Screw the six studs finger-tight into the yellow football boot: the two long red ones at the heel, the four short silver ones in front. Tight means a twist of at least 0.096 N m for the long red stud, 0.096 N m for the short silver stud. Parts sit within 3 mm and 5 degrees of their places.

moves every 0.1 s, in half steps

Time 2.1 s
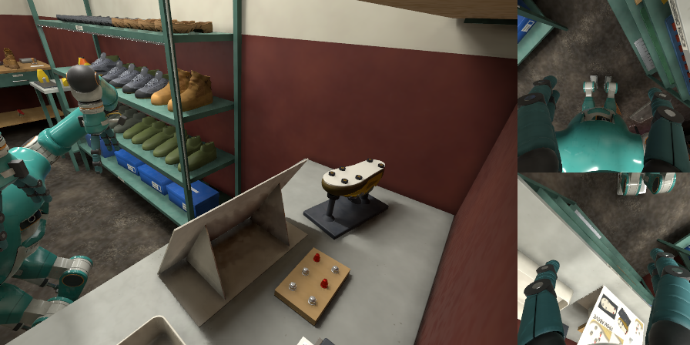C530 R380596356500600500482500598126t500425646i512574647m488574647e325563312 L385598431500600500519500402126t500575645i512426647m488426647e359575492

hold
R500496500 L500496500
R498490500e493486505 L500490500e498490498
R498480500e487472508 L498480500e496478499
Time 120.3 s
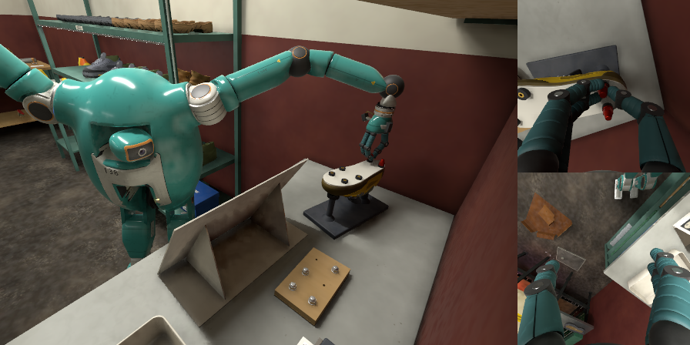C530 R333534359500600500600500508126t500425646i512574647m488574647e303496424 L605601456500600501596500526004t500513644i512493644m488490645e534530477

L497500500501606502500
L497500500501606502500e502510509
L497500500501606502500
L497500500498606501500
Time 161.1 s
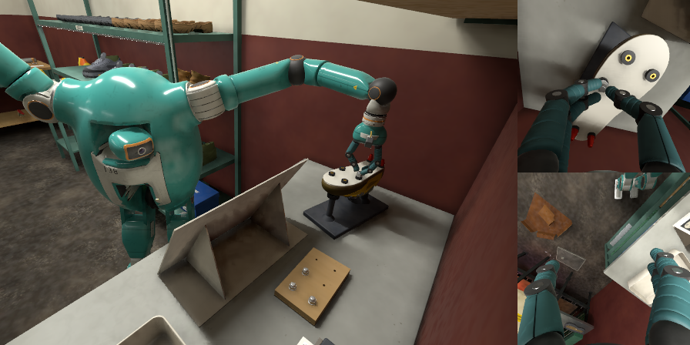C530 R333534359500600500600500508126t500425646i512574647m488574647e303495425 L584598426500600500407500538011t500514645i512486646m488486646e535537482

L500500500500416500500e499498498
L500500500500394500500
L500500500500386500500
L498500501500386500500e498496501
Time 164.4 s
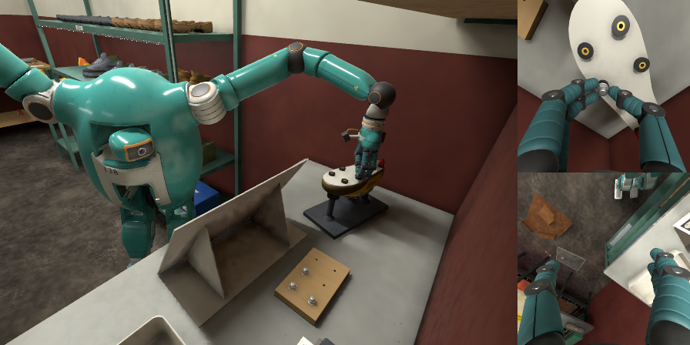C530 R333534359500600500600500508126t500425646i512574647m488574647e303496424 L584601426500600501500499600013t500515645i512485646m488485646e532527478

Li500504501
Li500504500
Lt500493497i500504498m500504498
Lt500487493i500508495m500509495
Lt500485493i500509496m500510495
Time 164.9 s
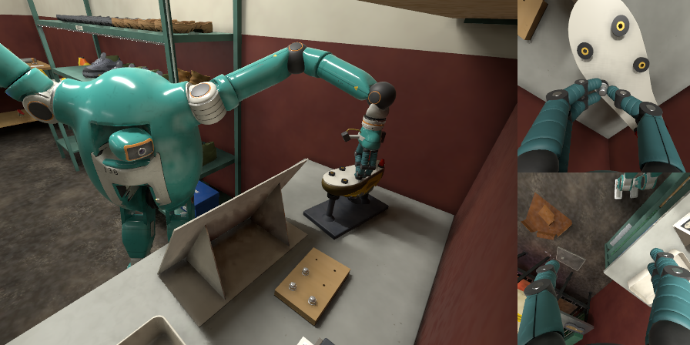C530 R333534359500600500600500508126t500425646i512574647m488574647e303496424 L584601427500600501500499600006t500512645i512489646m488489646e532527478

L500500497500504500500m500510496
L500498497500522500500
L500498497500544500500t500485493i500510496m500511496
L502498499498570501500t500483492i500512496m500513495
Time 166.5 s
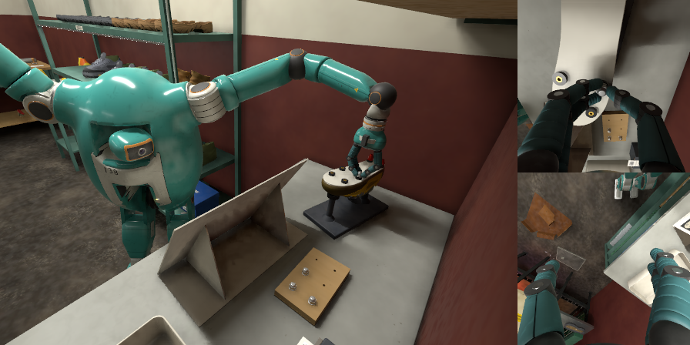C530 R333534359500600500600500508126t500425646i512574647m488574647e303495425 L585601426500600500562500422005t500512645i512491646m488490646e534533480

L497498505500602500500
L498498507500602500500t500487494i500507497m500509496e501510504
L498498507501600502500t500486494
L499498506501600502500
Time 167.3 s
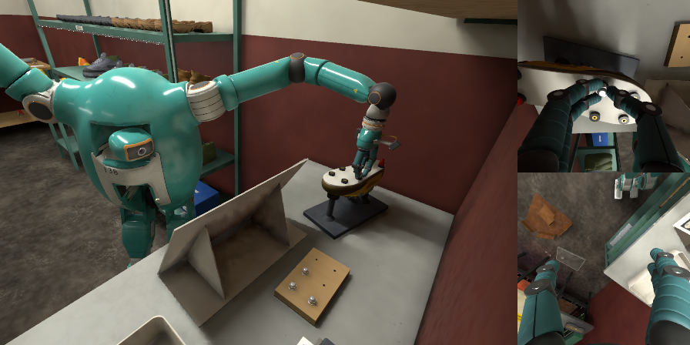C530 R333534359500600500600500508126t500425646i512574647m488574647e303495425 L584601426500600500422500437005t500512645i512490646m488490646e534535481

L502496506500600500500
L502496506500600500500
L504496505500602500500t500488494i500506497e501508502
L504498505500602500500
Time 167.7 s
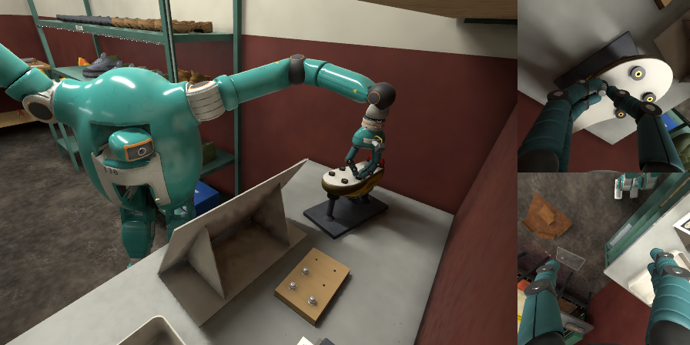C530 R333534359500600500600500508126t500425646i512574647m488574647e303495425 L584601426499600500400499510005t500512645i512490646m488490646e535537481

L505498503500592500500t500488495m500508497
L505498503502554499500
Lt500487494m500509496
hold
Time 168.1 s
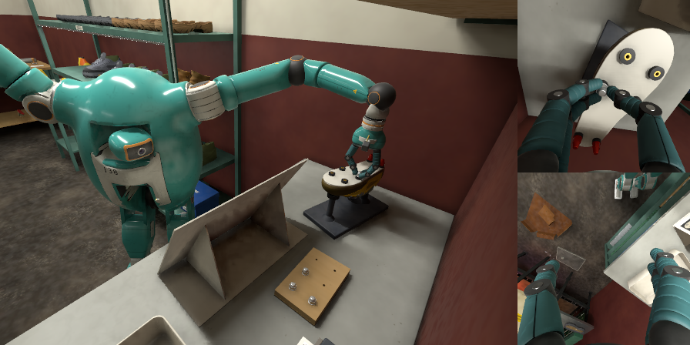C530 R333534359500600500600500508126t500425646i512574647m488574647e303496424 L584601426499600501414499551005t500512645i512490646m488490646e535537481

hold
L500500500500500500500
hold
hold
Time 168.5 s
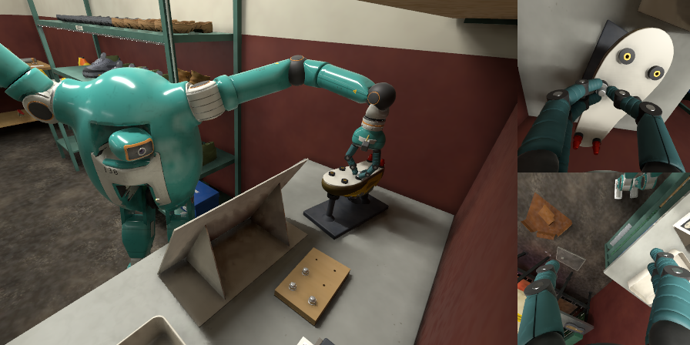C530 R333534359500600500600500508126t500425646i512574647m488574647e303495424 L584601426499600501414499551005t500511645i512490646m488490646e535537481

hold
L500500500500500500500
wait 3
L503498500500496500500t500489496i500506498m500508497
L504498502499486498500t500495498i500503499m500504499
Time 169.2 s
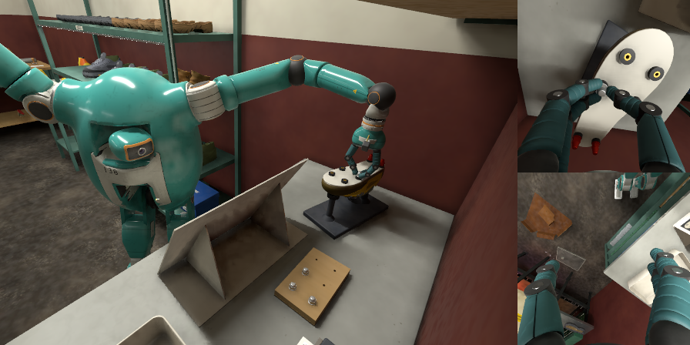C530 R333534359500600500600500508126t500425646i512574647m488574647e303496424 L584601426499600501414499550005t500511645i512490646m488490646e535537481

L503498500499466498500t500501500i500499500m500499500
L503498500500442500500t500501500i500498500m500498500
L503500500502416499500t500503500i500496500m500497500e500496497
L503500500502396499500t500503500i500495500m500496500
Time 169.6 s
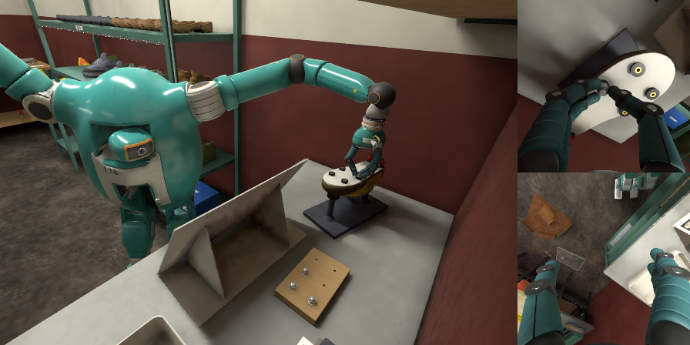C530 R333534359500600500600500508126t500425646i512574647m488574647e303495425 L584601426500600500400500500010t500515645i512488646m488487646e534536481

L501500502500386500500t500507499i500490500m500492500
L501500502500386500500t500508499i500491500e499494498
L500500500500386500500t500508500i500494501
L500500500500386500500t500503501m500497501
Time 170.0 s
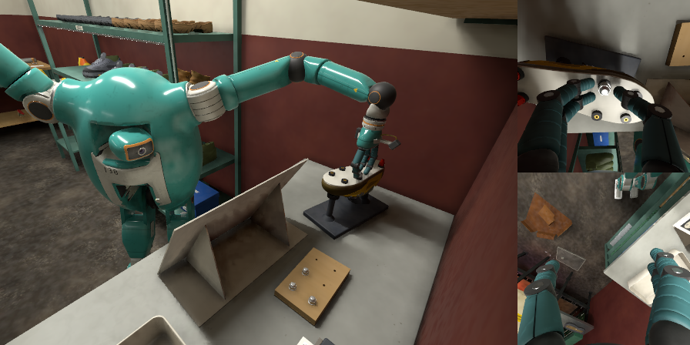C530 R333534359500600500600500508126t500425646i512574647m488574647e303495425 L584601426500600500436500423027t500523645i512479646m488480646e534535481

L500500500500386500500t500500501e499496498
L499500498500386500500m500499500
L500500500500386500500
L500500500502386499500e500494497
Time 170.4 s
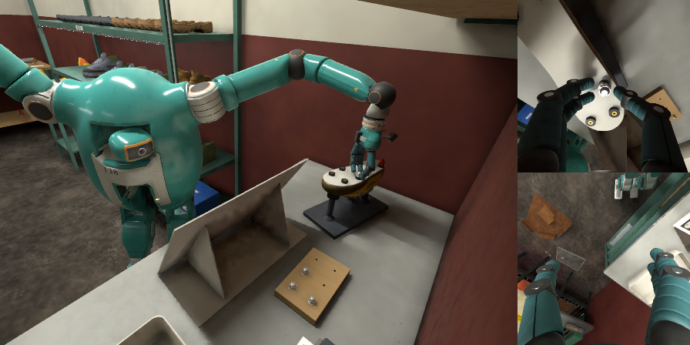C530 R333534359500600500600500508126t500425646i512574647m488574647e303496424 L584601426500600500507500400027t500523646i512479647m488479647e534533480

L500500500502384499500
L500500500500384500500
L500500500500386500500e497494497
L500500500500386500500
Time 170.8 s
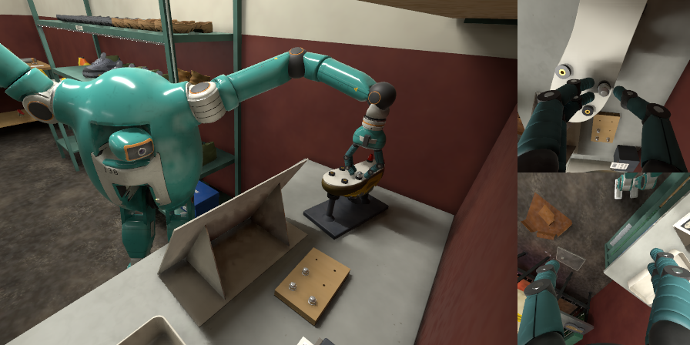C530 R333534359500600500600500508126t500425646i512574647m488574647e303496424 L584601426500600500587500451027t500523646i512479647m488479646e533531480

L500500500500386500500
L500498500500386500500e499494498
L500500500500386500500
L500500500500386500500
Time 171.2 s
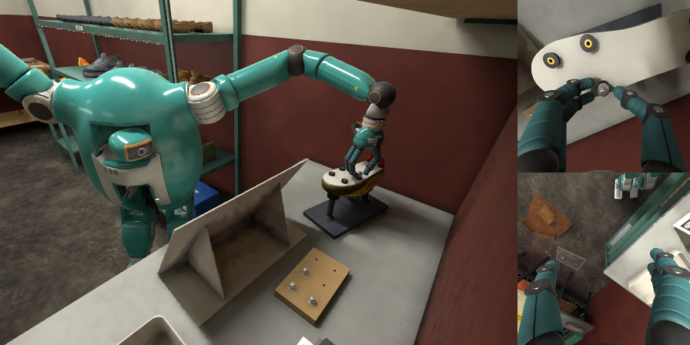C530 R333534359500600500600500508126t500425646i512574647m488574647e303496424 L584601426500600500593500536027t500523646i512479647m488479646e533529479

L498500501500386500500e497492497
L498500501500384500500
L500498500500386500500
L502498499500392500500e501494494
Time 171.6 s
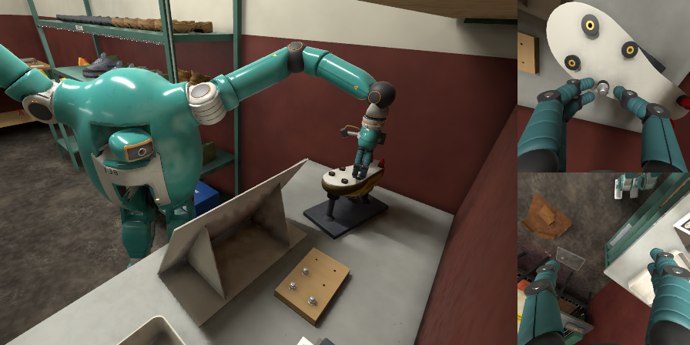C530 R333534359500600500600500508126t500425646i512574647m488574647e303496424 L584601426500600500543500590027t500523646i512479647m488479646e532527478

L502502499500418500500
L500502500500452500500
L500500500500478500500
hold
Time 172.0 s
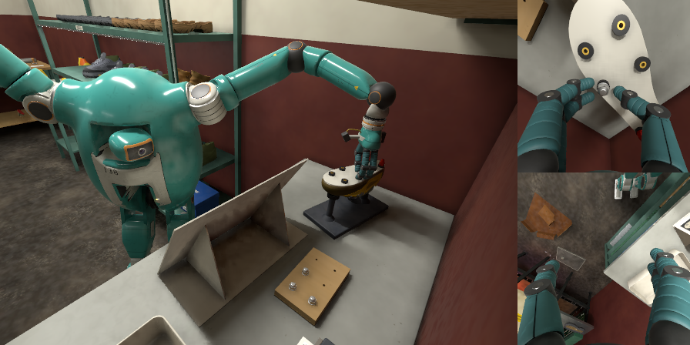C530 R333534359500600500600500508126t500425646i512574647m488574647e303496424 L585601426500600500501500600027t500523646i512479647m488479646e532526477

L500500500
L500500500500500500500
hold
Lt500495500i500505500m500504500
Lt500491500i500508500m500508500
Lt500493498i500505499m500504499
Lt500497500i500503500m500502500
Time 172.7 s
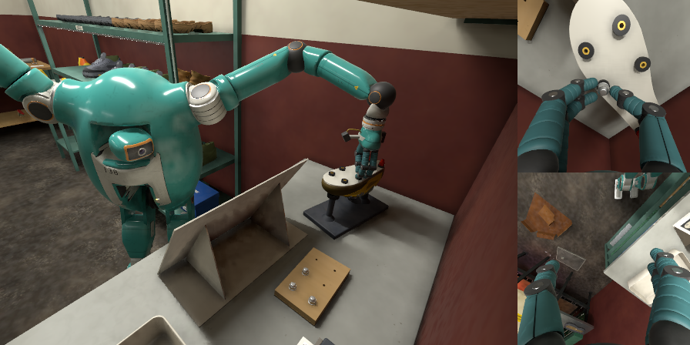C530 R333534359500600500600500508126t500425646i512574647m488574647e303496424 L585601426500600500501500600017t500517646i512483647m488484646e532526477

Li500505500m500504500
Lt500501500
hold
Lt500495498i500503498m500502499
Lt500486495i500509496m500508497
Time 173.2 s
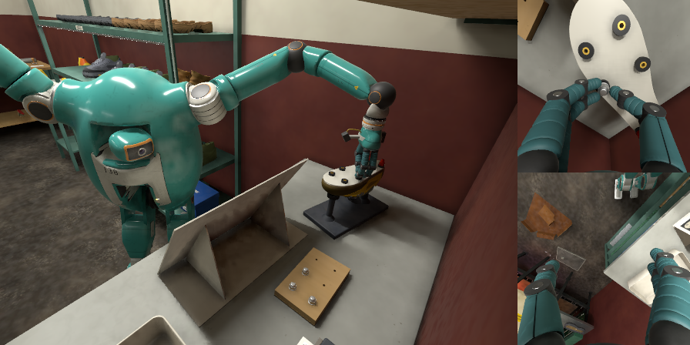C530 R333534359500600500600500508126t500425646i512574647m488574647e303496424 L585601426500600500501500600012t500517645i512489647m488488646e532526477

Lt500478490i500515493m500514493
L500500500500504500500t500478489i500516493m500516493
L502500499500520500500
L502500499500540500500
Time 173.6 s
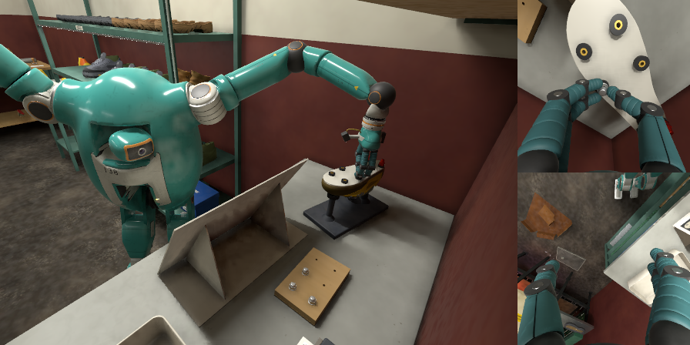C530 R333534359500600500600500508126t500425646i512574647m488574647e303496424 L584601426500600500507500600006t500513644i512491645m488490645e532526477

L500498500500566500500e504508505
L500498500500590500500
L500498500500600500500
L500498500500602500500e503510503
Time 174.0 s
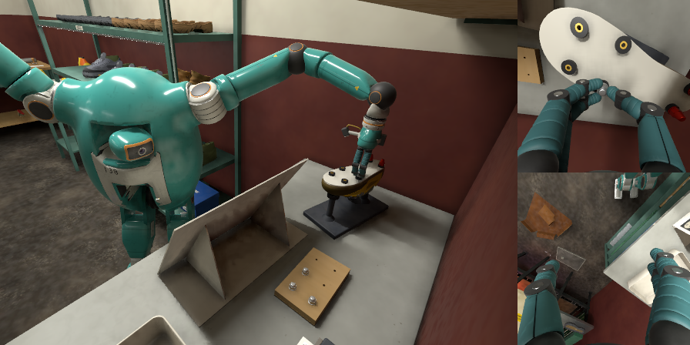C530 R333534359500600500600500508126t500425646i512574647m488574647e303495425 L585601426499600500564500577005t500512644i512491646m488489645e533528478

L499498498500600500500
L499500498500602500500
L497500500500602500500e502508506
L497498500500600500500
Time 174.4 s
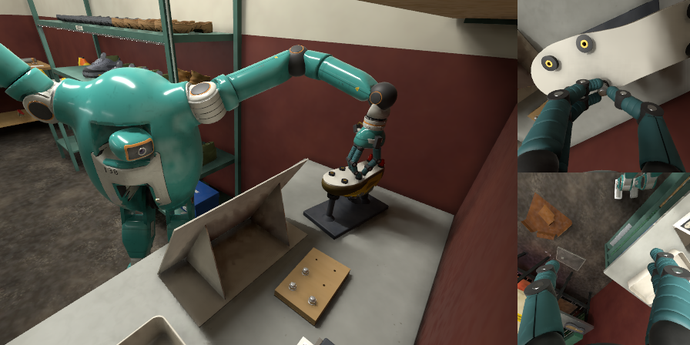C530 R333534359500600500600500508126t500425646i512574647m488574647e303495425 L585601426499600500598501519005t500513644i512491646m488490645e533530479

L498498501500600500500
L497498503499600498500e499508506
L497498503499602498500
L497498503500602500500
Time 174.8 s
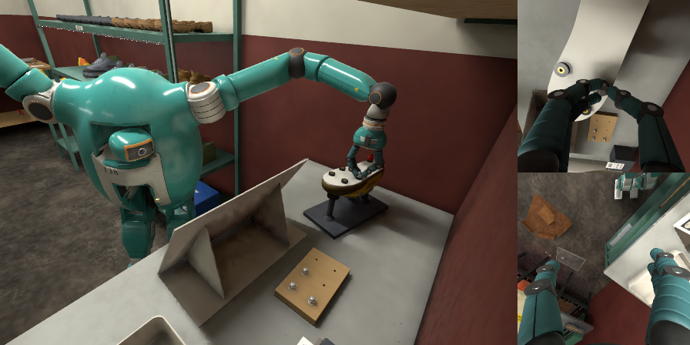C530 R333534359500600500600500508126t500425646i512574647m488574647e303496424 L585601426500600500584500445005t500513644i512491646m488490645e533531479

L497500503500600500500e502510506
L497500503500600500500
L497500503500602500500
L497500503501600502500
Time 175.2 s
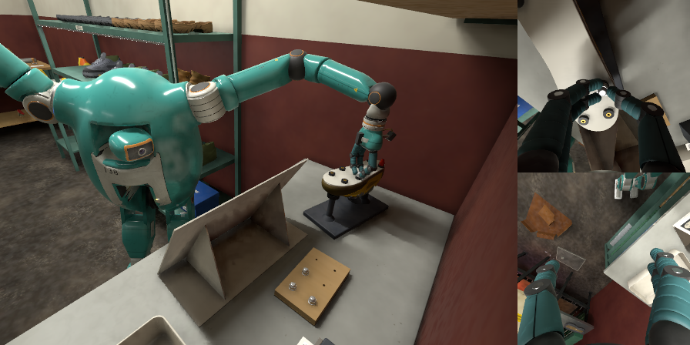C530 R333534359500600500600500508126t500425646i512574647m488574647e303496424 L584601426500600500511500401005t500513644i512491646m488490645e534533480

L498500504501600502500e502510506
L498500504498602501500
L498500504498600501500
L498500504500602500500e500508503
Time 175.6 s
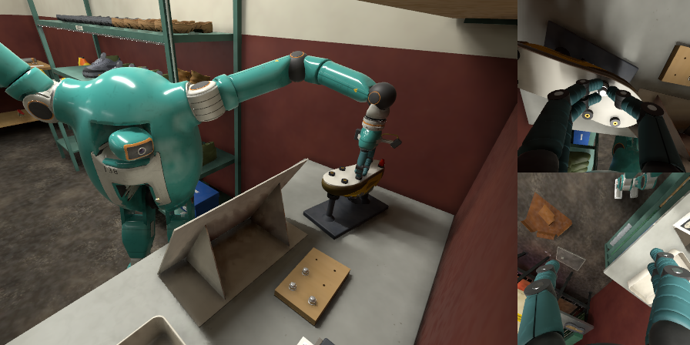C530 R333534359500600500600500508126t500425646i512574647m488574647e303495425 L584601426500600500447500415005t500513644i512491646m488490645e534534481

L501500504500602500500
L501500504501602502500
L501500504501600502500e503508503
L503500503500600500500
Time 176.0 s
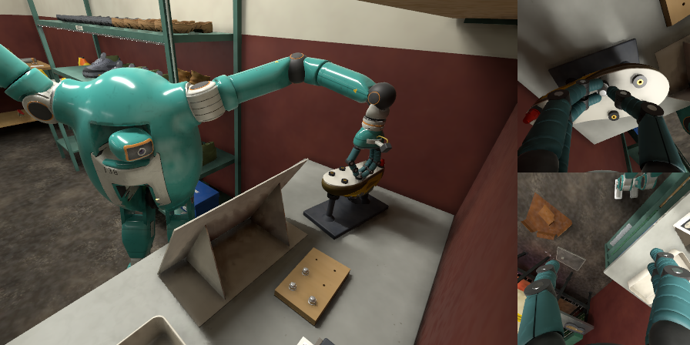C530 R333534359500600500600500508126t500425646i512574647m488574647e303495425 L584601426500600500403500477005t500513644i512491646m488490645e534536481

L503500503500600500500
L501498502500596500500e500508500
L501498502500560500500
hold
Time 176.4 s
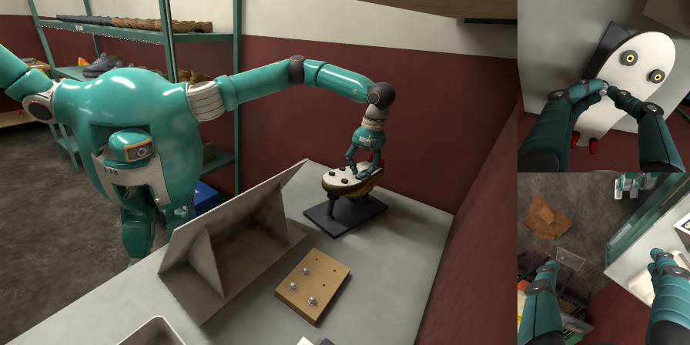C530 R333534359500600500600500508126t500425646i512574647m488574647e303496424 L584601426500600500411500546005t500513644i512491646m488490645e534537482

hold
L503498500
hold
Lt500485493i500512494m500511495
L503498500500496500500t500495498i500504498m500504498
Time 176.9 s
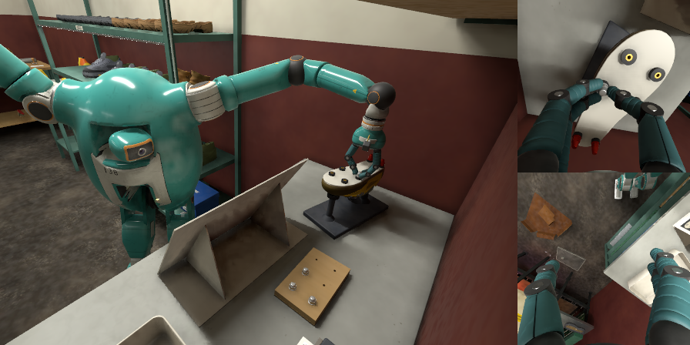C530 R333534359500600500600500508126t500425646i512574647m488574647e303496424 L584601426500600500413500549005t500513644i512491646m488490646e534537482

L503498500500488500500t500501500i500499500m500499500
L503498500502466499500t500502500i500497500m500498500
L500498500502442499500t500503500i500496500m500497500
L500500500500416500500t500503499i500495500m500495500e502496499
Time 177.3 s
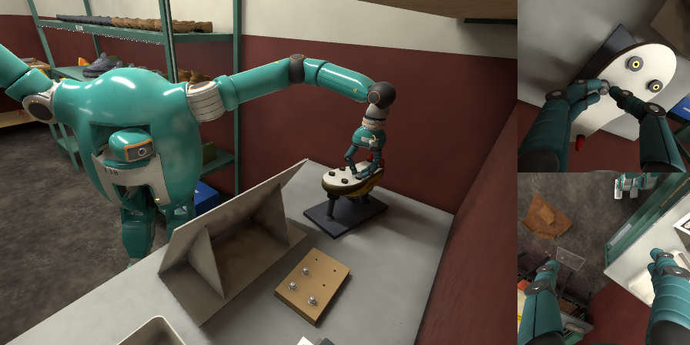C530 R333534359500600500600500508126t500425646i512574647m488574647e303496424 L584601426500600500403500526011t500516645i512489646m488488646e534536481

L500500500500396500500t500507500i500489500m500492500
L501500502500386500500t500505501i500490501m500493501
L500502500500386500500i500493501e499496496
L499500498500386500500i500498501
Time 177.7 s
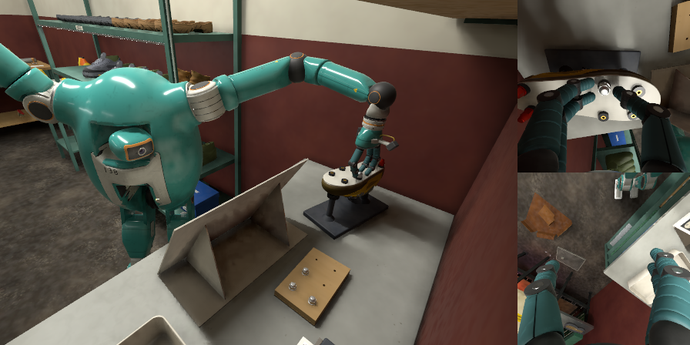C530 R333534359500600500600500508126t500425646i512574647m488574647e303495424 L584601426500600500422500437025t500522645i512479647m488480646e534535481

L500500500500386500500
L501500502500386500500m500499500e502496499
L500500500500386500500
L500500500500386500500
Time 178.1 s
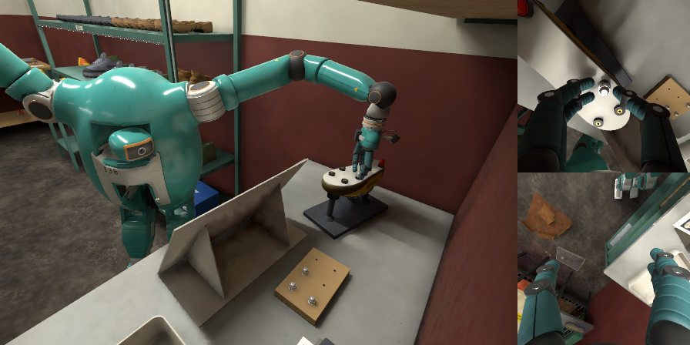C530 R333534359500600500600500508126t500425646i512574647m488574647e303495425 L584601426500600500488500401026t500522646i512479647m488479647e534534480

L500500500500386500500e499494496
L500500500500386500500
L500500500500386500500
L501500502502386499500e500494497
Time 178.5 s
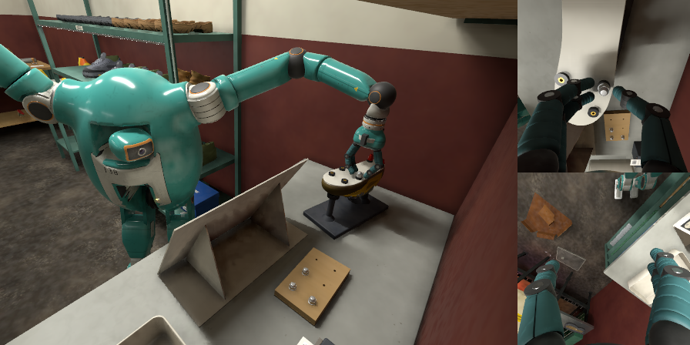C530 R333534359500600500600500508126t500425646i512574647m488574647e303496424 L585601426500600500576500435026t500522646i512479647m488479646e533531480

L500500500501384502500
L500500500500386500500
L500500500502386499500e497494497
L500498500500384500500
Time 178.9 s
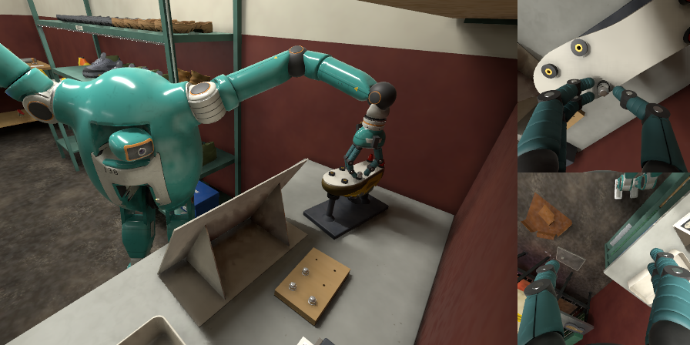C530 R333534359500600500600500508126t500425646i512574647m488574647e303496424 L585601426500600501600500505026t500522646i512479647m488479646e533530479

L500500500500386500500
L501500502500386500500e499492498
L500502500500386500500
L500500500500384500500
